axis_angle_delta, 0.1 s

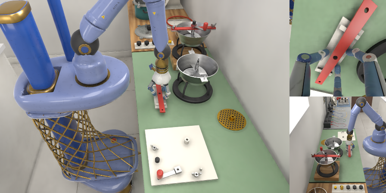R 386 1 24, 3 0 -100, 100 -4 3, 51, tips 0 -33 146, 29 16 146, -29 16 146. Base. Camera 234 -757 755, 6 71 -70, 100 -9 -1

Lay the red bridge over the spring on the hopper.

position: 0.0 0.0 0.0; gripper: 4.5; thumb: 0.0 0.9 0.1; index: 0.0 0.0 0.0; middle: 0.0 0.0 0.0
